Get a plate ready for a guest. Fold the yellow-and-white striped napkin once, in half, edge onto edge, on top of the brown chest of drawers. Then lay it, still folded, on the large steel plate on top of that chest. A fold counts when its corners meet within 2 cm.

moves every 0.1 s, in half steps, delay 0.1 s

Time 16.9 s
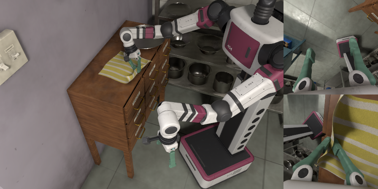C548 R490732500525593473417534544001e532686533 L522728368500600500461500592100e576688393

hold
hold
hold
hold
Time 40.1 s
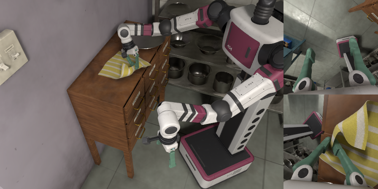C548 R487728502525593473417535543001e530682533 L522728367500600500461500592100e576688393

hold
hold
hold
hold
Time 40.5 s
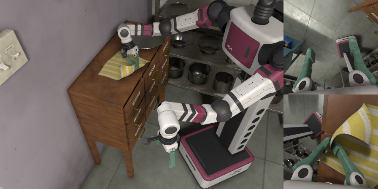C548 R487728502525593473417534543002e530682533 L522728367500600500461500592100e576688393

hold
R500500500
hold
hold
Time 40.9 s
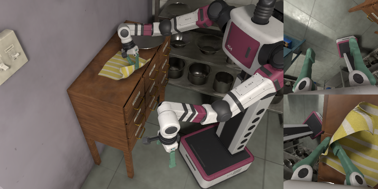C548 R487728501525593474417534544001e530682533 L522728367500600500461500592100e576688393

hold
hold
R500500500500498500500
R496498501503490503500
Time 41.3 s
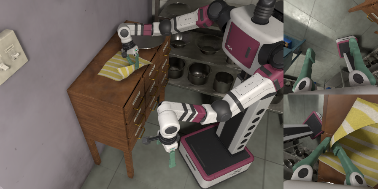C548 R487728502525593474417535543001e530682533 L522728368500600500461500592100e576688393

R490494501503482506500
R486492503504474507500
R484490504506468509500
R483488505507468510500
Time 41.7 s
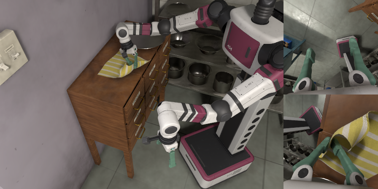C548 R484726502524595481408529527001e528679530 L522728368500600500461500592100e576688393

R480488505507468510500
R476490507507470510500
R473492510507474513500
R467494512506480514500
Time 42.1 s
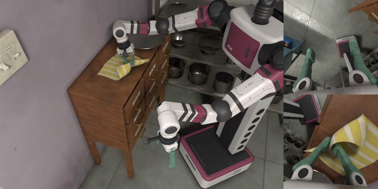C548 R479724504519598491402520507001e525675527 L522728367500600500461500592100e576688393

R467496515507484513500
R470498515506486511500
R474498511504488510500
R486498506503494506500
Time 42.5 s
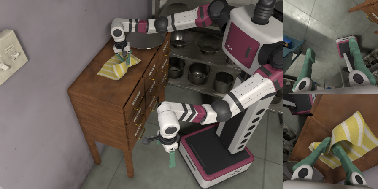C548 R472723507512599496401512496001e523672525 L522728368500600500461500592100e576688393

hold
hold
hold
hold
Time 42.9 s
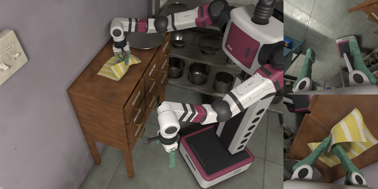C548 R472723507511599497401511496001e523672525 L522728368500600500461500592100e576688393

R500500500
hold
hold
hold
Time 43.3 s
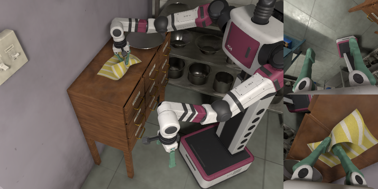C548 R472723507511599497401511496001e523672525 L522728368500600500461500592100e576688393

hold
hold
hold
hold
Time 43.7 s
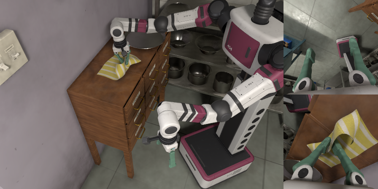C548 R472723507511599497401511496001e523672525 L522728367500600500461500592100e576688393

hold
hold
hold
hold
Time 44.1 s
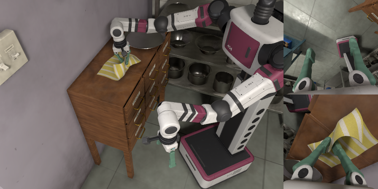C548 R472723507511599497401511496001e523672525 L522728367500600500461500592100e576688393

hold
hold
hold
hold
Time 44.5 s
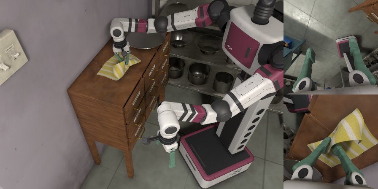C548 R472723507511599497401511496001e523672525 L522728368500600500461500592100e576688393

R500500500
hold
hold
hold
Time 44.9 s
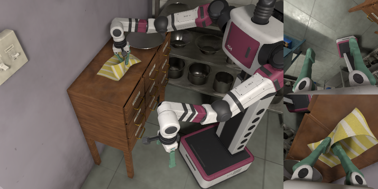C548 R472723507511599497401511496001e523672525 L522728368500600500461500592100e576688393

hold
hold
hold
hold
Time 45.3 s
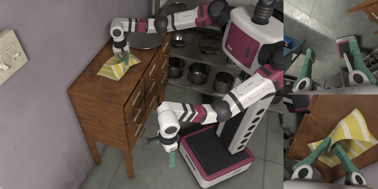C548 R472723507511599497401511496001e523672525 L522728368500600500461500592100e576688393

hold
hold
hold
hold
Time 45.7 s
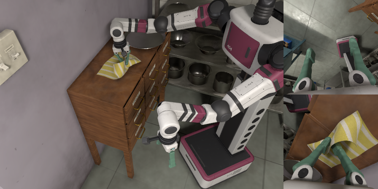C548 R472723507511599497401511496001e523672525 L522728367500600500461500592100e576688393

hold
R500500500501500501500
hold
hold
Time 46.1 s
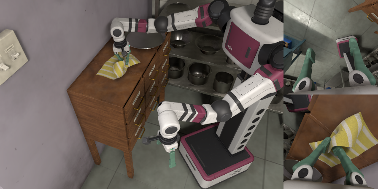C548 R472723507511599497401511496001e523672525 L522728367500600500461500592100e576688393

hold
hold
hold
hold
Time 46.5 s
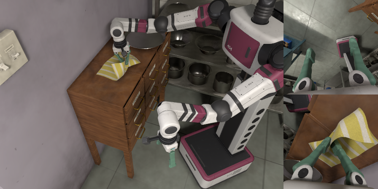C548 R472723507511599497401511496001e523672525 L522728368500600500461500592100e576688393

hold
hold
hold
hold
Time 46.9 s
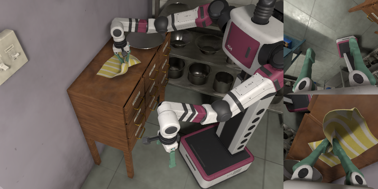C548 R472723507511599497401511496001e523672525 L522728367500600500461500592100e576688393

hold
hold
hold
R504500499499510501500
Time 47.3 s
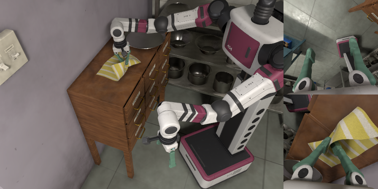C548 R472723507511599497401511496001e523672525 L522728367500600500461500592100e576688393

R509500497499520504500
R511498497499528504500
R516498499499534504500
R517500497497536506500
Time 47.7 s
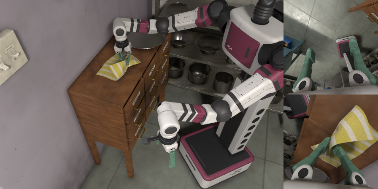C548 R474723507506600495402507516001e526677530 L522728368500600500461500592100e576688393

R516500496497534506500
R513498496497534506500
R513500496499536504500
R513500496499536504500
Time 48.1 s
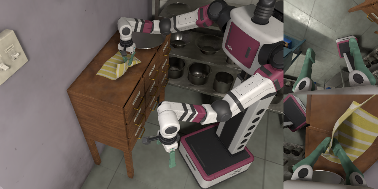C548 R477722506500600492409503542001e530681535 L522728368500600500461500592100e576688393

R513502496497534506500
R513502496497534506500
R513502496497534506500
R517506492501520510500
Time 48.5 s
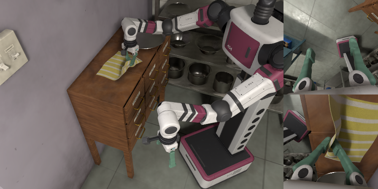C548 R480723505493599491424500565001e534685538 L522728368500600500461500592100e576688393

R523512489506506514500
R524516485507498516500
R523518483508494517500
R524520482508492517500
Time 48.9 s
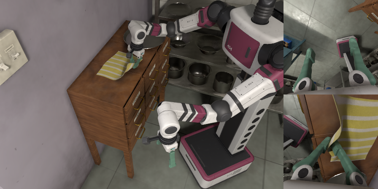C548 R485726502480598496425488565001e540691540 L522728367500600500461500592100e576688393

R523520483508492517500
R520518486508492514500
R516514487507494510500
R509506492503496506500
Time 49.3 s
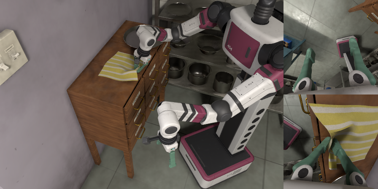C548 R489729499470595500424476560001e544697539 L522728368500600500461500592100e576688393

R503502497
hold
hold
hold
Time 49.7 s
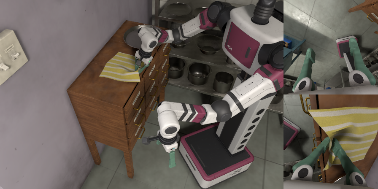C548 R490730498469595500423475559001e546699539 L522728368500600500461500592100e576688393

hold
hold
hold
hold
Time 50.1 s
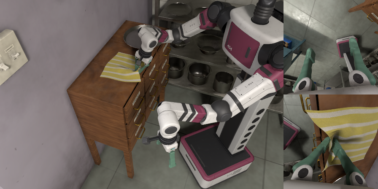C548 R490730498469595500423475559001e546699539 L522728368500600500461500592100e576688393

hold
hold
hold
hold
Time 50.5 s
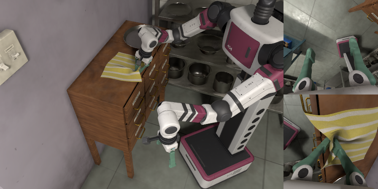C548 R490730498469595500423475559001e546699539 L522728368500600500461500592100e576688393

R500500500501500501500
hold
hold
hold
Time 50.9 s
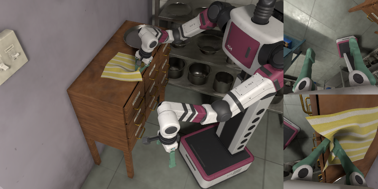C548 R490730498468595501423474559001e546699539 L522728367500600500461500592100e576688393

hold
hold
hold
hold
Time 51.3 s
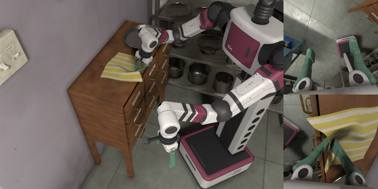C548 R490730498468595501423474559001e546699539 L522728367500600500461500592100e576688393

hold
hold
hold
hold
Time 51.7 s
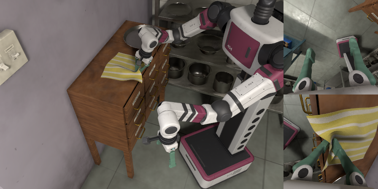C548 R490730498468595501423474559001e546699539 L522728367500600500461500592100e576688393

hold
hold
hold
hold
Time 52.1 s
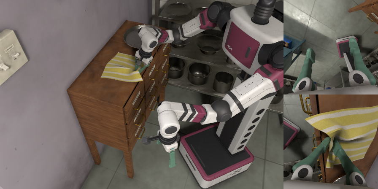C548 R490730498468595501423474559001e546699539 L522728368500600500461500592100e576688393

hold
hold
hold
hold
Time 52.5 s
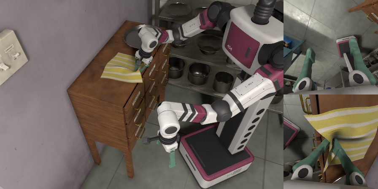C548 R490730498468595501423474559001e546699539 L522728368500600500461500592100e576688393

hold
hold
hold
hold
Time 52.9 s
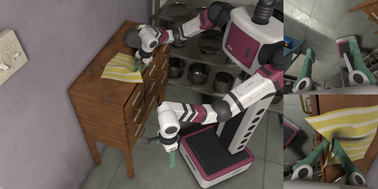C548 R490730498468595501423474559001e546699539 L522728367500600500461500592100e576688393

hold
hold
R499500504501494507500
R496502507504488513500
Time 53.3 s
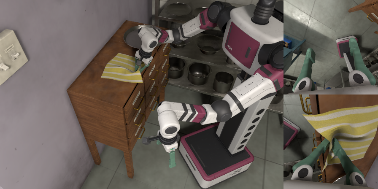C548 R490730498466594501423472557001e547699539 L522728367500600500461500592100e576688393

R496504510505486517500
R496502510504484518500
R496502510504484518500
R496502507504488516518
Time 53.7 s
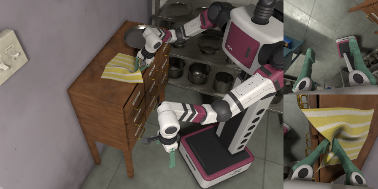C548 R489731500454589499422460547001e552701544 L522728368500600500461500592100e576688393

R497500503501492510500
R499500501500498503500
hold
hold
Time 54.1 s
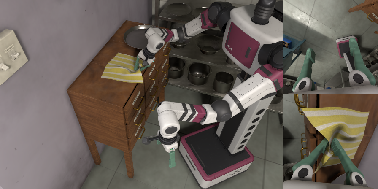C548 R488731501450587499422456545011e553701545 L522728368500600500461500592100e576688393

hold
R500498500500500500516
R501494499499498499500
R503492500499496496526
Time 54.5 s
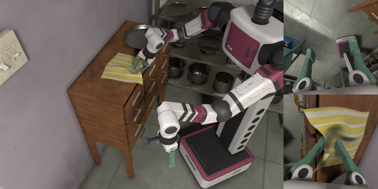C548 R489730501451587498421457544031e553701545 L522728367500600500461500592100e576688393

R504490501496494493500
R507490501494492489531
R507488501496492487500
R507484504496494487520
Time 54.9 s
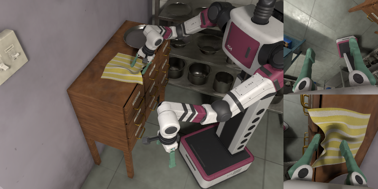C548 R490728501458590493416464541067e550697548 L522728368500600500461500592100e576688393

R510478510496496482500
R515474516495494474504
R521474527495494472500
R525480534497496472500
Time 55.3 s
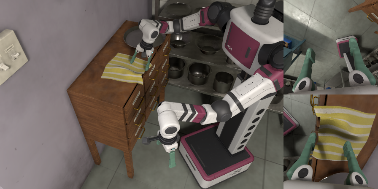C548 R493723505475596488410481539080e546689552 L522728367500600500461500592100e576688393

R522486529499496479500
R514490520499498487500
R507496510
R503498503
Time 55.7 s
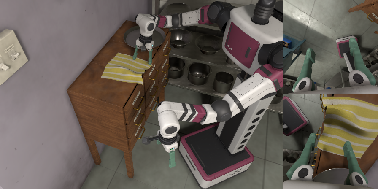C548 R496720510485598487408491537080e546685555 L522728368500600500461500592100e576688393

hold
hold
R497498491496498499500
R493492482492498497500
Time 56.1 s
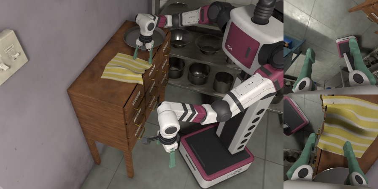C548 R496720509486598486407492537080e545685555 L522728368500600500461500592100e576688393

R485484467482500496500
R481478452475500494500
R475480435477500494500
R470488420483500494500
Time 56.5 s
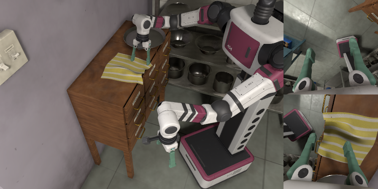C548 R493716501490596472407501537080e543685552 L522728368500600500461500592100e576688393

R468498411489500494500
R470508409494500494500
R475518426499500496500
R485528450
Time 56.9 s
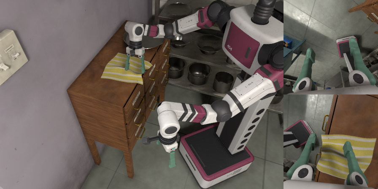C548 R486718480495594466407509536080e533688531 L522728367500600500461500592100e576688393

R493540479
R499546499
R503542506
R503536506
